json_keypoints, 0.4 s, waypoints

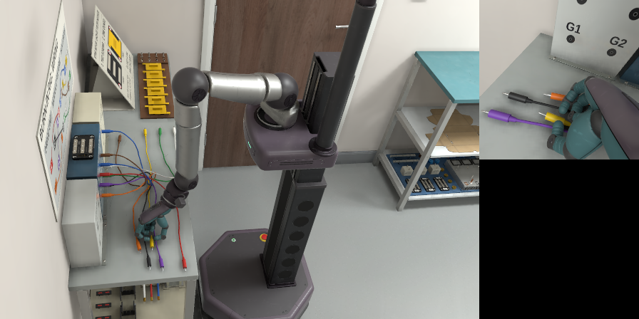R 474 243 8, 0 42 -91, 100 0 0, 4, tips 18 34 105, 18 61 106, 7 44 73, -10 40 65, -21 40 59. Base. Camera 494 1208 1295, -20 -70 -68, -98 17 11
{"arm": {"points": [474.3, 191.9, 117.1, 462.2, 242.6, 8.4, 485.9, 242.7, 8.4], "thumb": [17.8, 33.6, 105.0], "index": [18.2, 60.9, 106.0], "middle": [6.6, 43.7, 73.2], "ring": [-10.1, 40.2, 64.9], "little": [-21.3, 39.6, 58.7]}, "base": [0.0, 0.0, 0.000]}

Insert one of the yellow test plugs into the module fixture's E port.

{"arm": {"points": [476.7, 191.8, 107.8, 463.2, 242.4, -1.0, 489.0, 242.6, -1.0], "thumb": [17.1, 31.7, 106.3], "index": [17.6, 62.8, 108.1], "middle": [6.6, 43.6, 74.8], "ring": [-9.8, 40.2, 66.4], "little": [-21.0, 39.3, 58.6]}, "base": [0.1, 0.0, 0.000]}
